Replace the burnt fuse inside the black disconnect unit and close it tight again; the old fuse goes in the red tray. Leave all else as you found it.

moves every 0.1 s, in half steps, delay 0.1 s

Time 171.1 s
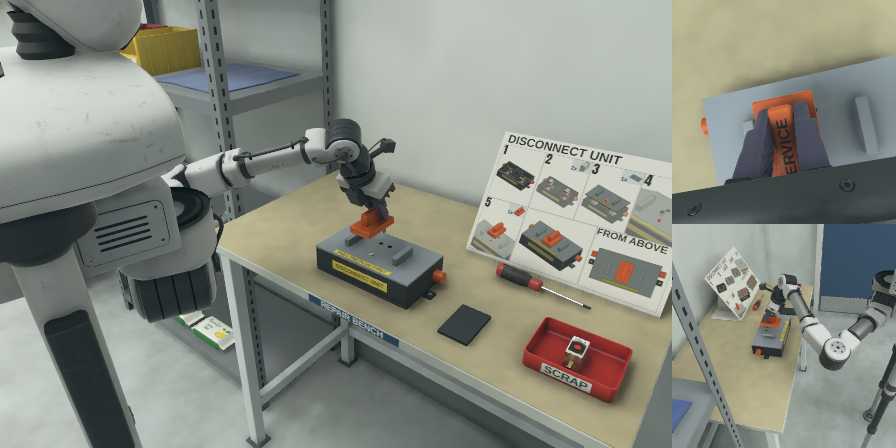C528 R523628493533587537575500434017e415601477

R509528495
hold
R500502500
R500500500499500501500
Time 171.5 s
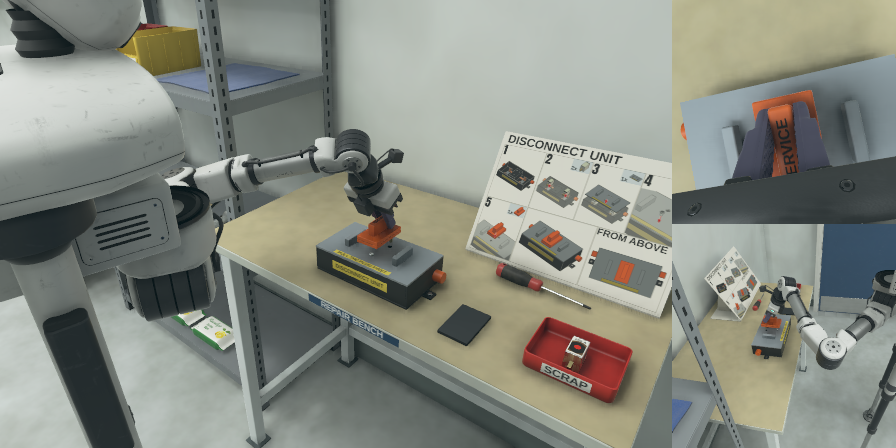C528 R525633492532587537575500434017e419603478

hold
hold
R497508500
R494520500
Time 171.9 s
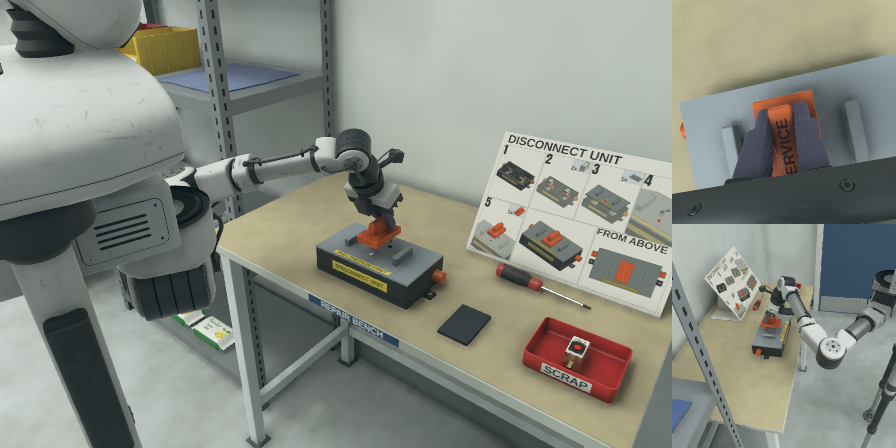C528 R525633492532588536575500434017e419603478

R497524500
R497522500
R499520501
R499520501
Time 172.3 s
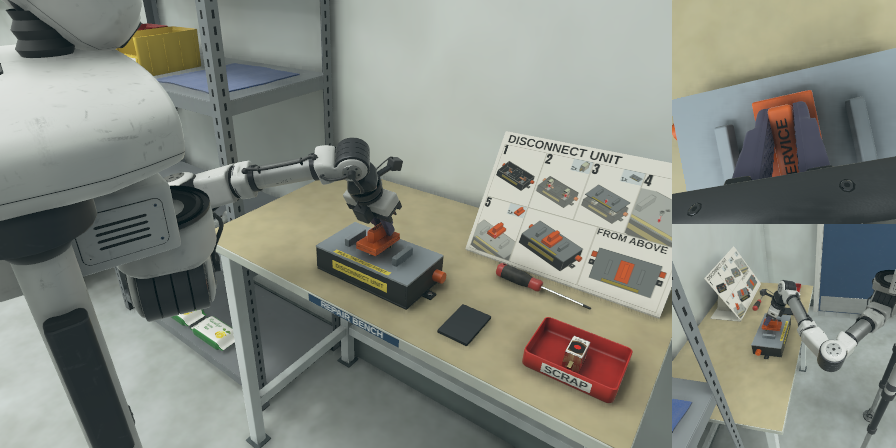C528 R525638492532587536575500434017e418605477

R499524501
R499526501
R499526501
R499532501
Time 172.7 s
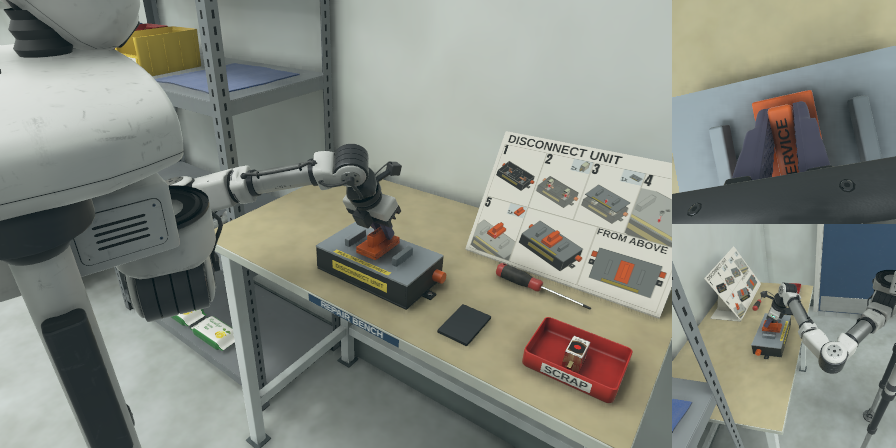C528 R525640492533587537575499434017e417607477

hold
hold
hold
R499514501
R499506501
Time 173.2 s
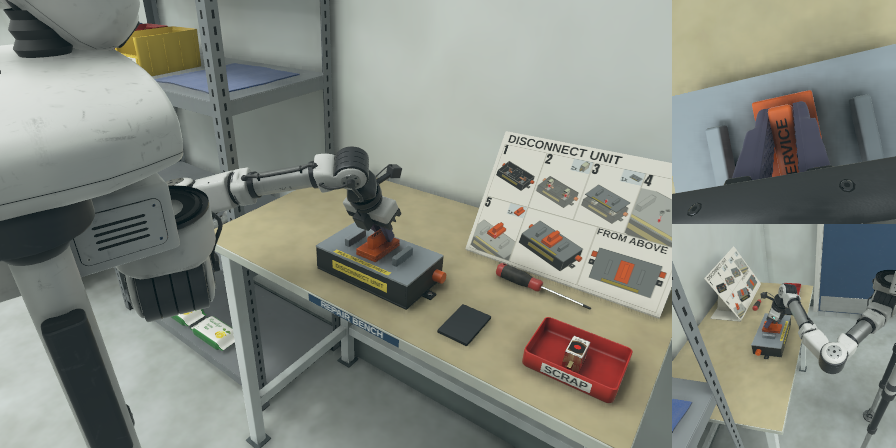C528 R525641492533587537575500434017e418608477

R499500501
R499494501
hold
hold
